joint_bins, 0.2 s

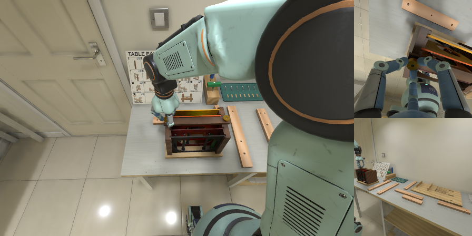R joints -36 18 107 -4 50 135, 365 268 232, -2 0 -100, -11 -99 0, 22, tips 0 -20 146, 16 10 146, -16 10 147. Torso joints 303. Base. Camera 40 213 742, 54 3 -84, 5 -100 0

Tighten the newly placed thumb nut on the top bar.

128 128 128 128 128 128 51 128 124 128 132 130 128 124 130 128 128 128 128 128
